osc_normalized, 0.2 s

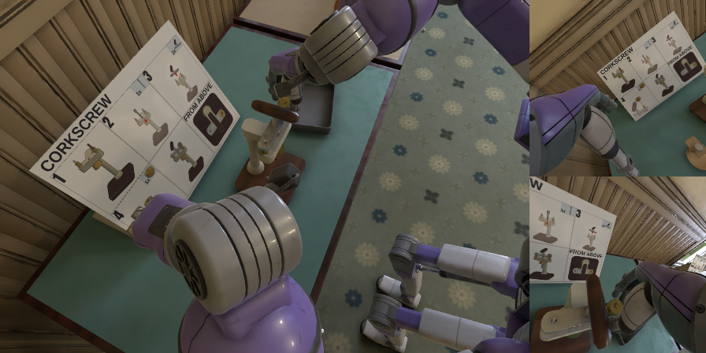R 551 -42 239, 0 0 -100, 83 -56 0, 34, tips 15 22 124, 23 71 126, 6 71 126, -10 40 66. L 530 276 297, 0 0 -100, -100 0 0, 96, tips 15 12 123, 21 -106 124, 4 -106 125, -13 -107 122. Camera 375 329 702, 25 -40 -88, -87 -48 -3

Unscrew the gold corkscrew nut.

[0.002, -0.002, 0.001, -0.004, -0.002, -0.004, 0.32, 0.000, 0.008, 0.000, 0.000, -0.012, 0.000, 0.000, -0.016, 0.004, 0.000, 0.000, 0.000, 0.000, 0.000, 0.000, 0.000, 0.000, 0.000, -1.00, 0.000, 0.000, 0.000, 0.000, 0.000, 0.000, 0.000, 0.000, 0.000, 0.000, 0.000, 0.000]
